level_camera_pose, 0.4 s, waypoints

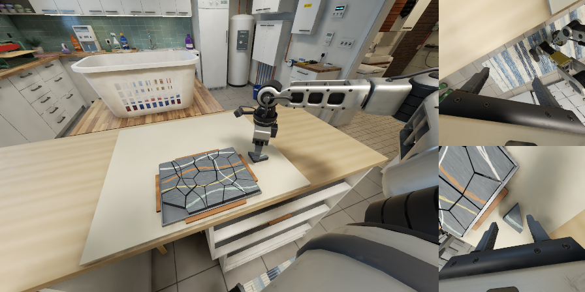R 137 355 395, 0 100 0, 27 0 96, 61. L -419 297 -34, 0 100 1, 93 0 -36, 92. Base. Head -29 40. Camera 412, 0 64 77, 100 0 0
R534589349500600500527500596061 L395574241500600501593500464092 B500500500 E500500

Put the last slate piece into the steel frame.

R534592348
